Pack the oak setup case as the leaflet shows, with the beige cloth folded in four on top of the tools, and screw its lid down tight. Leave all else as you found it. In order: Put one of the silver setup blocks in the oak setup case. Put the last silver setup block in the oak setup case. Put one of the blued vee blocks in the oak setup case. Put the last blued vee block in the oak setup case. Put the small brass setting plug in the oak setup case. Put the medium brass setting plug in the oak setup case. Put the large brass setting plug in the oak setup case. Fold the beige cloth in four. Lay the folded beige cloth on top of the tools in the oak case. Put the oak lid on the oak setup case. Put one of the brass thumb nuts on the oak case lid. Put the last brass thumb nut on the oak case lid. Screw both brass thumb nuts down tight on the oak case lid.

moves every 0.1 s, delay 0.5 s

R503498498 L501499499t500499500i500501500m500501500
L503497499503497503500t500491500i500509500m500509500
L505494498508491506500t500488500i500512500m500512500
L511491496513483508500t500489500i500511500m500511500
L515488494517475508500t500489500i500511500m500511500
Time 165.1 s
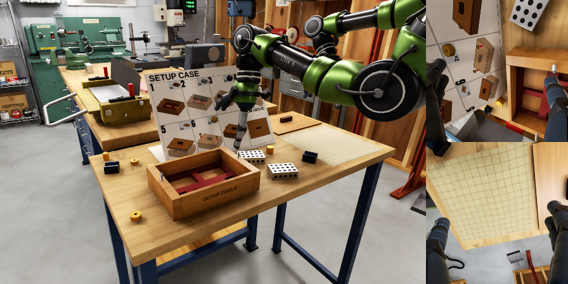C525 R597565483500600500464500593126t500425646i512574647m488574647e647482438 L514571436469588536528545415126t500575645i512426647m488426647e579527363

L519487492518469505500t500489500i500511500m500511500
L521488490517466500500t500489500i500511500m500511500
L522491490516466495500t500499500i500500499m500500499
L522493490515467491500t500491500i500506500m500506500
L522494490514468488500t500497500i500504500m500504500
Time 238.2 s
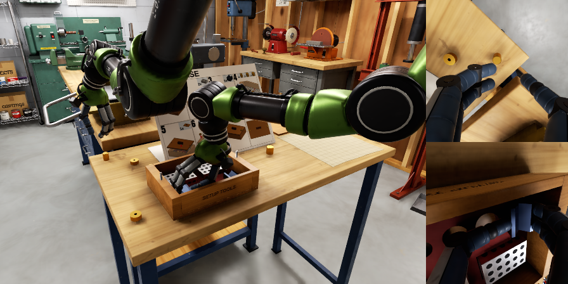C525 R490600393458587474425451455023t500510633i512550647m488550647e569529349 L415581446503600499409504540033t500541645i512491646m488491646e476527366

Rt500474511i500502499m500502499
Rt500473510i500501500m500501500
Ri500500501
Rt500474509i500500502m500501501
hold
Ri500501502m500502502
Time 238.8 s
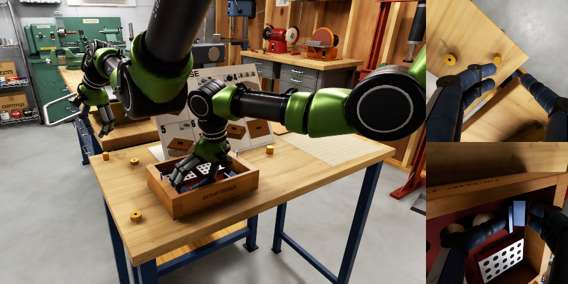C525 R489598393458587475426451455034t500500639i512551646m488551646e569529349 L415581446503600499409504540033t500541645i512491646m488491646e476527366

Rt500477509i500502501
Ri500503499m500503500
hold
hold
R504503498t500500501i500501498m500501498
R504498498t500499502m500502497
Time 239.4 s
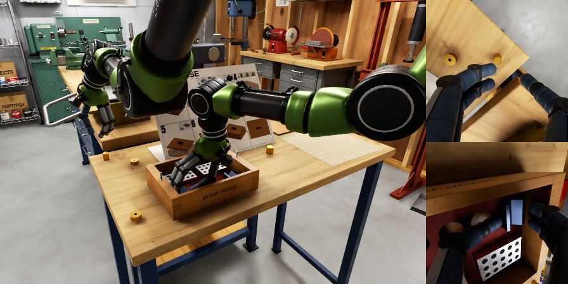C525 R489598393457587474426450455035t500498640i512550648m488550647e569529349 L415581446503600499409504540033t500541645i512491646m488491646e475527366

R504493499
R503489499t500496503m500501500
R501499498t500498501i500500501m500500501
R501503498t500502499
Rt500505498m500499501
Rt500505497
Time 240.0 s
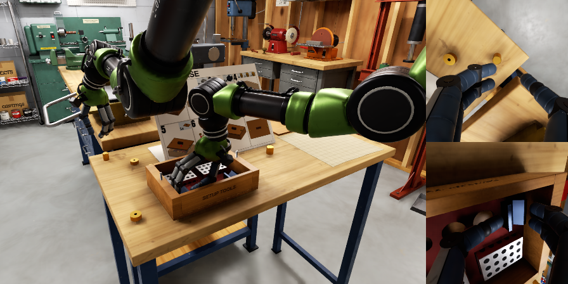C525 R490597393458587474425451455036t500498641i512551646m488551645e570529348 L415581446503600499409504540033t500541645i512491646m488491646e475527366

Rt500506496
Rt500505497
R501495499t500502499
R501490499t500500501
R500486499t500499501
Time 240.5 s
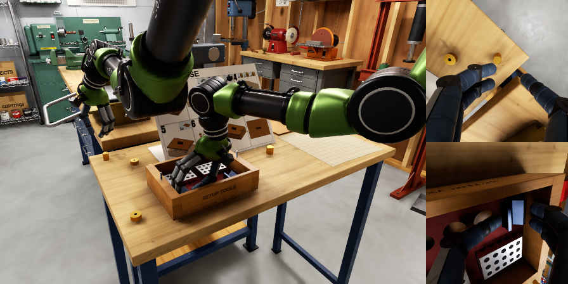C525 R490597393458587474425451455036t500498642i512551647m488552646e570529348 L415581446503600499409504540033t500541645i512491646m488491646e476527366

R500486500
R500490500
R500494500
hold
hold
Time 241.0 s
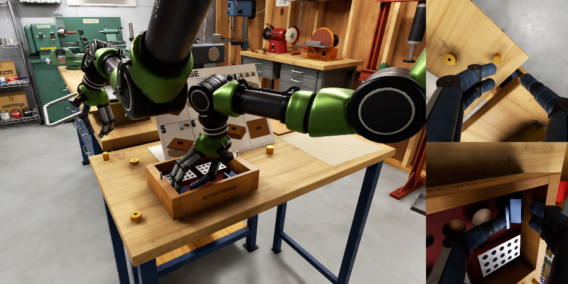C525 R490595393458587474425451455031t500503639i512551647m488551647e570529348 L415581446503600499409504540033t500541645i512491646m488491646e476527366

R502489499 L501498499500504500500
R505479499 L501498499500509500500
R519472500502500500500 L501498499500514500500
R536473500504500500500 L501497499500518500500
R554479500507501500500 L501497499500517500500
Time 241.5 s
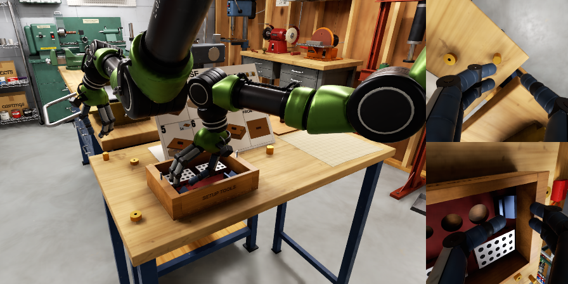C525 R490592393458587474425451455031t500503639i512551647m488551647e570529348 L415581446503600499409504540033t500541645i512491646m488491646e476527366

R567485500509501500500 L501497499500514500500
R574491500510501500500
R578494500511501500500
R578494500511501499500 L501498499501501500500
R578493500511501497500
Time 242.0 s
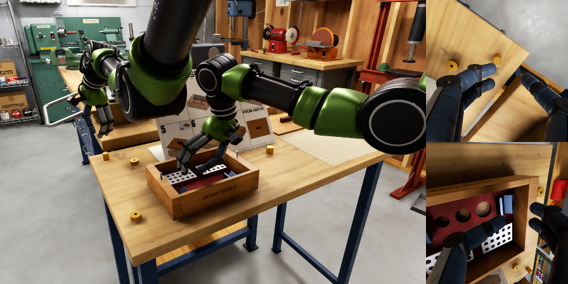C525 R497584394458588477425453453031t500503639i512551647m488551647e574533346 L415581446503600498417504555033t500541645i512491646m488491646e475528365

R577492501510502495500
R577493501509502493500
R577494501508502491500
R578494502506502489500 L501499499
R577493502504502488500
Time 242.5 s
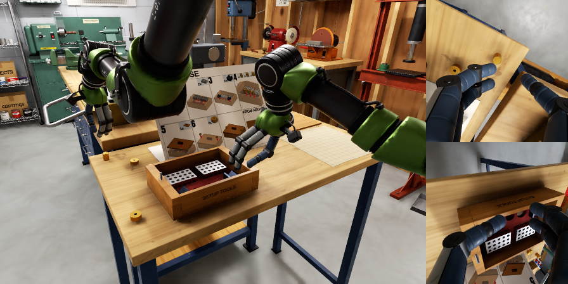C525 R532579394459591493424462448031t500503639i512551647m488551647e600549331 L415580446503600498423504563033t500541645i512491646m488491646e475528364

R577492501502502486500
R577493501500502486500
R577494501499502486500
R576494502498502486500
R575494501498501487500
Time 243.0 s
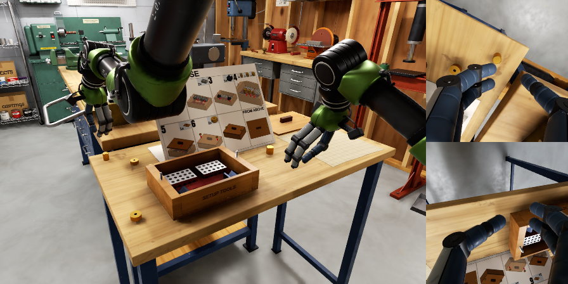C525 R565577395470595504419477447031t500503639i512551647m488551647e615552319 L415580446503600498423504563033t500541645i512491646m488491646e475528364

R572494501498501488500
R567495501497501490500
R554496500498500492500
R539498499498500495500
R523499498
